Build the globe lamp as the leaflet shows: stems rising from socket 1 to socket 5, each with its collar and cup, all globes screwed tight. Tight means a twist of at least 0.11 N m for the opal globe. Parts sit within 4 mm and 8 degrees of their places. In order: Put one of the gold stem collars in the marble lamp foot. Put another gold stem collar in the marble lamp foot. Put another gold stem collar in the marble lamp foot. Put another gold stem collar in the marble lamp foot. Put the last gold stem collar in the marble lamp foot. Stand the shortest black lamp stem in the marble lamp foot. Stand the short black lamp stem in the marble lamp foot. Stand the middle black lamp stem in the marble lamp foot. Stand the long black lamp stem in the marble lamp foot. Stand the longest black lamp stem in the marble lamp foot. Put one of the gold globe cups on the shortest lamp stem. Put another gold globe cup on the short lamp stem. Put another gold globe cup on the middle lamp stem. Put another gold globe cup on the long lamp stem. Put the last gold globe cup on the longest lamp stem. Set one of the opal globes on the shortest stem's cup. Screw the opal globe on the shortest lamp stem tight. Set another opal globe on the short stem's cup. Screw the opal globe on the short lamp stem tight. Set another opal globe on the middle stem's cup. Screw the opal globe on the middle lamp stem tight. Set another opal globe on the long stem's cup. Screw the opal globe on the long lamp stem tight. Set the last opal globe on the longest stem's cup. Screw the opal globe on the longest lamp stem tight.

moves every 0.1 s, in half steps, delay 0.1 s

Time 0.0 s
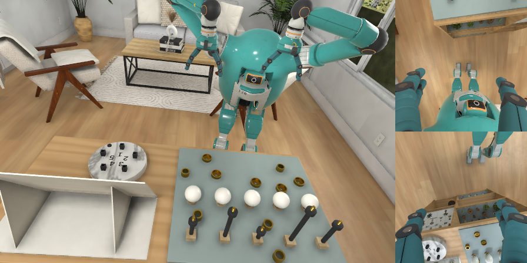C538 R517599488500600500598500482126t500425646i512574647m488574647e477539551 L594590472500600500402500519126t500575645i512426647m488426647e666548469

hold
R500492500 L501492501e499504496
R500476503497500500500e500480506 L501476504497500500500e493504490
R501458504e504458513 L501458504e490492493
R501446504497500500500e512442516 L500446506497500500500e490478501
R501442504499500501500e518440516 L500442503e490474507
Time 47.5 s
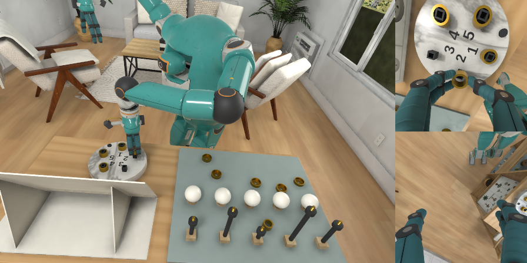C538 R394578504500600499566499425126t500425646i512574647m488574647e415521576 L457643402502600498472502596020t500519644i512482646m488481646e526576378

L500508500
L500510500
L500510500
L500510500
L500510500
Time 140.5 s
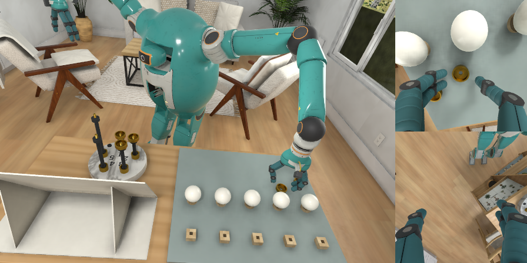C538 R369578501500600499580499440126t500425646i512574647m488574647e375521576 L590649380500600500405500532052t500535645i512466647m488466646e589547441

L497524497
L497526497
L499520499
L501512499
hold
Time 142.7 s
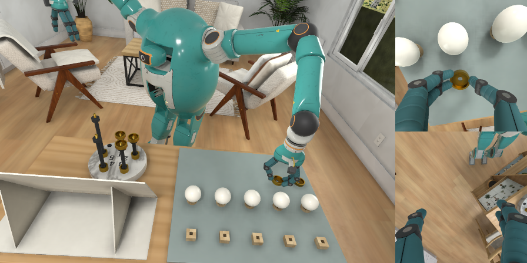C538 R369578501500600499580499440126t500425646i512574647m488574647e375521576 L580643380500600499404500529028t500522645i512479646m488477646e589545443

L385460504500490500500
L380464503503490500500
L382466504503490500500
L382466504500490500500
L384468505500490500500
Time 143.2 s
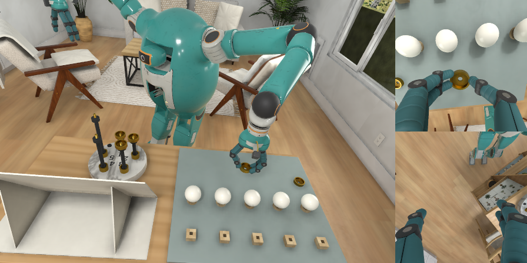C538 R369578501500600499580499440126t500425646i512574647m488574647e375521576 L549632381500600500402500519028t500522645i512479646m488477646e587546439

L381468505501488501500
L382468504501488501500
L382468504500490500500e447520443
L381466505500490500500e435512443
L381464505501490501500
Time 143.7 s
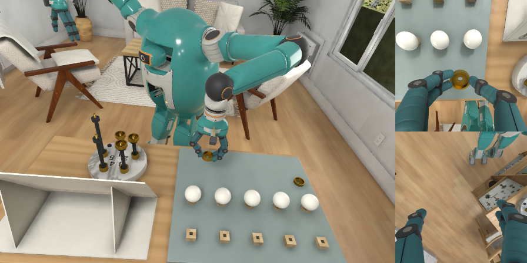C538 R369578501500600499580499440126t500425646i512574647m488574647e375521576 L517623382500600500400500509028t500522645i512479646m488477646e576552425

L382466504501490501500
L382468504500490500500
L384468505500490500500
L384468505500490500500
L381466505499490501500
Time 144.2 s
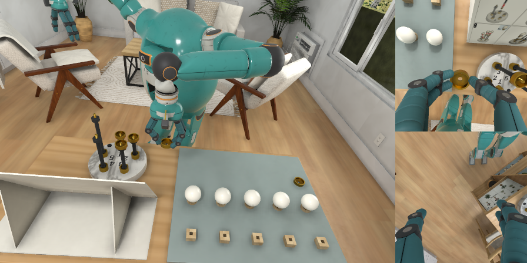C538 R369578501500600499580499440126t500425646i512574647m488574647e375522576 L484613383500600500400500499028t500522645i512479646m488477646e553556410

L381466505499490501500
L382470506500490500500e387490491
L384474505500490500500
L391480504499490501500t500486496i500510497m500513496
L402490504500492500500t500487496
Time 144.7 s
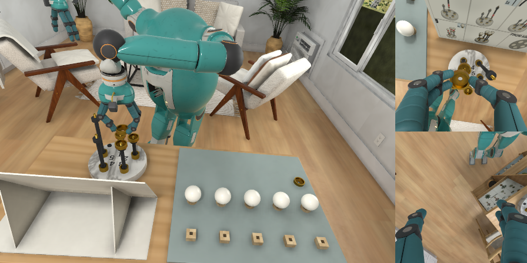C538 R369578501500600499580499440126t500425646i512574647m488574647e375521576 L451605384500600500401500489028t500522645i512479646m488477646e522554406

L426504503500494500500t500485495i500511496m500514495
L455514501499496501500t500487496i500509497m500513496
L480512499
hold
L500502500
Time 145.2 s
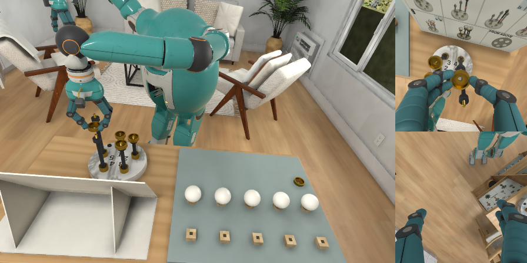C538 R369578501500600499580499440126t500425646i512574647m488574647e375521576 L434605384500600500401500484027t500523645i512479646m488477646e504556409

hold
hold
L501504499
L501506499
L501508499
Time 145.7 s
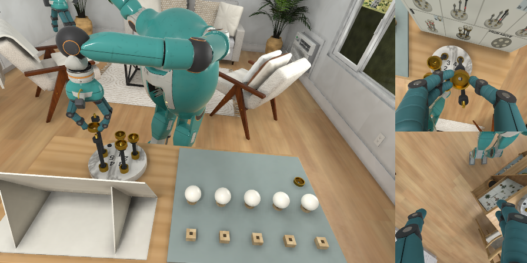C538 R369578501500600499580499440126t500425646i512574647m488574647e375521576 L434606384500600500401500484028t500523645i512479646m488477646e504556408

L500508497
L500510497
L501510499
L501508499
L500508497
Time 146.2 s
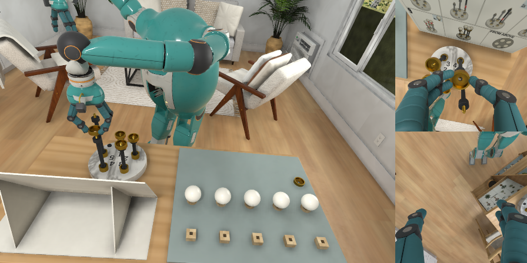C538 R369578501500600499580499440126t500425646i512574647m488574647e375521576 L434608384500600500401500484028t500523645i512479646m488477646e504557408

L500510500
L500512500
L500510500
L500510500
L500510500
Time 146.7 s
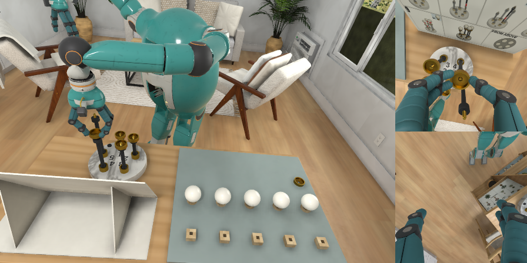C538 R369578501500600499580499440126t500425646i512574647m488574647e375521576 L434611384500600500401500484028t500523645i512479646m488477646e504558408

L500512500
L499510501
L500510500
L500506500
hold
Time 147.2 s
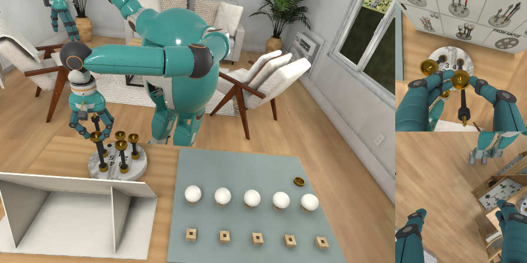C538 R369578501500600499580499440126t500425646i512574647m488574647e375521576 L434614384500600500401500484027t500523645i512479646m488477646e504560408

hold
Lt500493498i500504499m500506498
L500500500t500501500i500500501m500501500
L500498500t500502500i500498500m500498500
L500494500t500503500i500497500m500497500
L503476500t500503500i500496500m500496500
L511460500t500508500i500491500m500492500
L537464501t500509500i500490500m500492500
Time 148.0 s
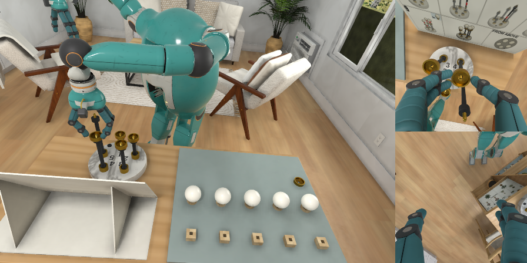C538 R369578501500600499580499440126t500425646i512574647m488574647e375521576 L434610384500600500401500484035t500527645i512476646m488474646e505559408

L562480502500498500500
L591494500i500495500
L608506500
L616516504
L616524504
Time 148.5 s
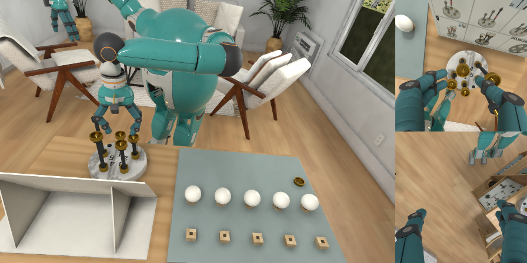C538 R369578501500600499580499440126t500425646i512574647m488574647e375521576 L457608384500600499401500483051t500535645i512467646m488467646e525556405

L615526502
L615526502
L613526503501498499500e602488536
L615526502
L613526503
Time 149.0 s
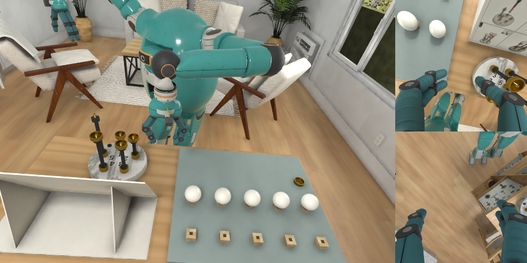C538 R369578501500600499580499440126t500425646i512574647m488574647e375521576 L486614385500600500402500483052t500535645i512466646m488467646e556555412

L615526502
L615528502
L616528504500498500500
L615526502
L615524502
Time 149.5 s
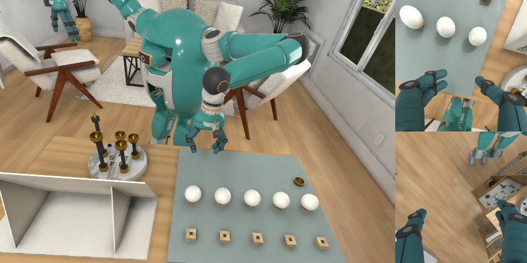C538 R369578501500600499580499440126t500425646i512574647m488574647e375522576 L521623386500600500402500482052t500535645i512466646m488466646e579551427

L613526503
L616526504
L616526504
L615526502500498500500e523486545
L615528502
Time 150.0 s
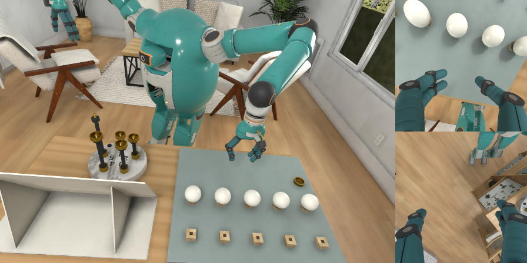C538 R369578501500600499580499440126t500425646i512574647m488574647e375522576 L553630388500600500402500481052t500535645i512466646m488466646e589543444

L615526502
L616528504
L616528504
L613528503
L612532502499498499500
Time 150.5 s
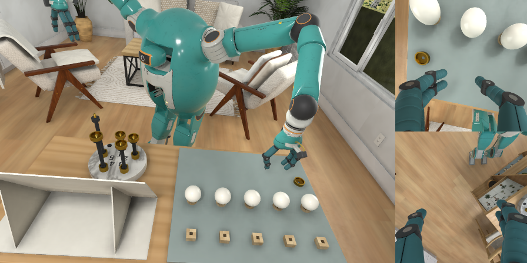C538 R369578501500600499580499440126t500425646i512574647m488574647e375521576 L585637388499600500402499481052t500535645i512466646m488466646e593541452

L603536502
L588538503
L565538502
L537534501
L516520499
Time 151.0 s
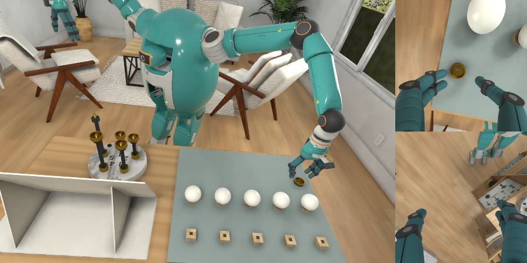C538 R369578501500600499580499440126t500425646i512574647m488574647e375521576 L608647389499600500402499480052t500535645i512466646m488466646e592544448

hold
L501500501
hold
L500502500
L497514497501500499500
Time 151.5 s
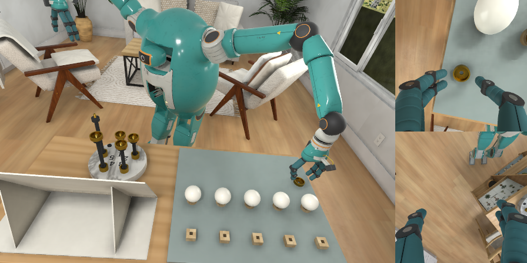C538 R369578501500600499580499440126t500425646i512574647m488574647e375521576 L610649389500600500402500480052t500535645i512466646m488466646e592546446

L497526497
L499526499
L500520500
L500512500
L500504500
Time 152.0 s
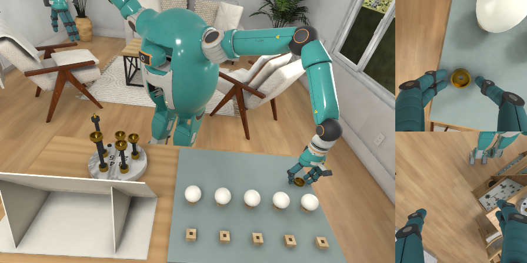C538 R369578501500600499580499440126t500425646i512574647m488574647e375521576 L609654389500600501402501480052t500535645i512466646m488466646e591548443

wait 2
L499502499500502500500t500492500i500508500m500508500
Lt500488500i500511500m500511500
Li500511500m500511500
Lt500491500
L501502501500498500500t500492498i500505499m500505499
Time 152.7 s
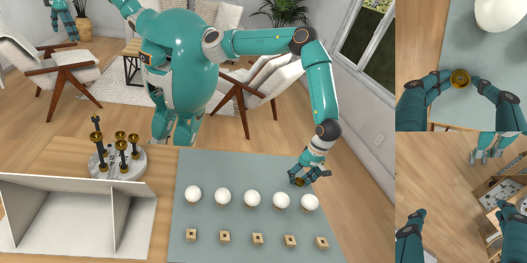C538 R369578501500600499580499440126t500425646i512574647m488574647e375521576 L609654389500600500402500480038t500528645i512473646m488474646e591548443

Lt500485495i500511497m500511497
Lt500479492i500515495m500516495
L500498500
L494478500t500480492i500516495m500516495
L487454501
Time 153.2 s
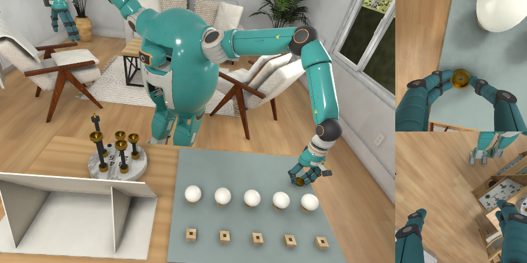C538 R369578501500600499580499440126t500425646i512574647m488574647e375521576 L609654389500600500402500480028t500523645i512478646m488478646e591548443

L460442504e516478540
L431442505
L406448506
L392456508
L387462508501502501500
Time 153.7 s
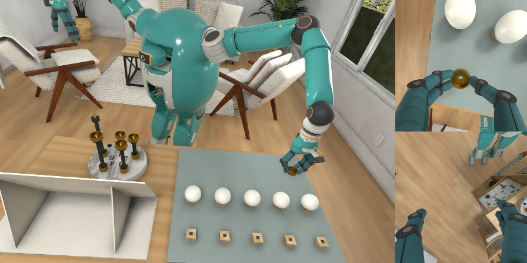C538 R369578501500600499580499440126t500425646i512574647m488574647e375521576 L595640390501600500402501480027t500522645i512478646m488478646e594541452

L385464509
L382466509
L381468508e496510481
L381468508
L382468506
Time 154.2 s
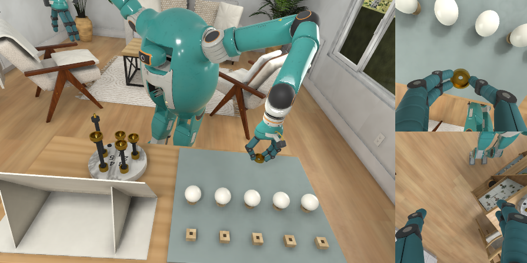C538 R369578501500600499580499440126t500425646i512574647m488574647e375521576 L563630392501600500402501481027t500522645i512478646m488478646e593540452

L382470509
L382468509500502500500
L382468509
L384468508
L384468508501500501500
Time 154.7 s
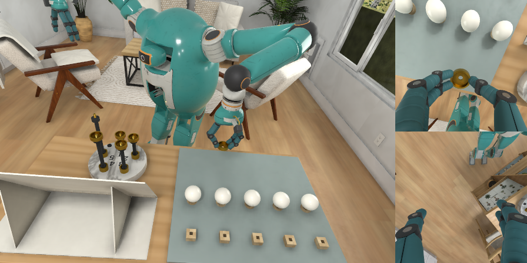C538 R369578501500600499580499440126t500425646i512574647m488574647e375521576 L533622394501600500402501482027t500522645i512478646m488478646e587545439

L382468509
L382468509e427522428
L384468508500502500500
L381468508
L382468509
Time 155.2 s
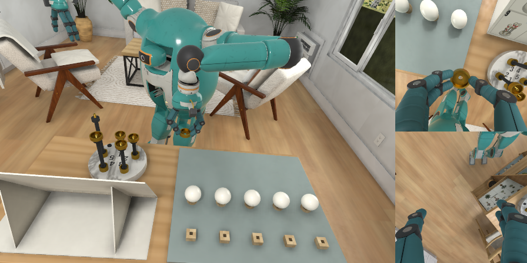C538 R369578501500600499580499440126t500425646i512574647m488574647e375521576 L498612396501600500402501482027t500522645i512478646m488478646e568552419

L382468509
L385468509
L382468509501502501500
L382468509
L385470509
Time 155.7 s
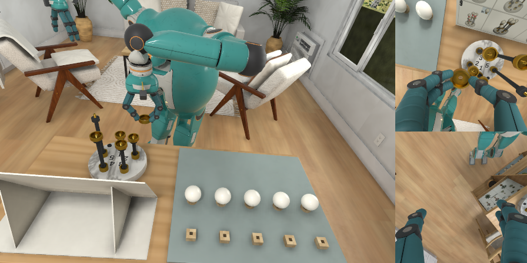C538 R369578501500600499580499440126t500425646i512574647m488574647e375521576 L465603399500600500401501483027t500522645i512478646m488478646e538555407

L385474509
L391482509
L402490507
L428504505
L456516503
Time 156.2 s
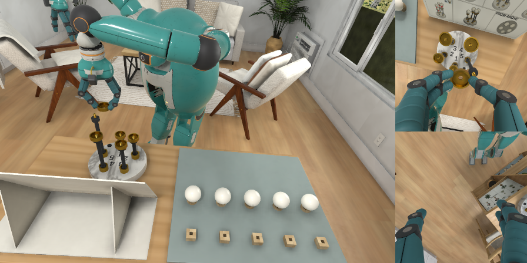C538 R369578501500600499580499440126t500425646i512574647m488574647e375521576 L434597401501600501401501483027t500522645i512478646m488478646e507553408

L482512501
hold
L500500500
hold
L500502500
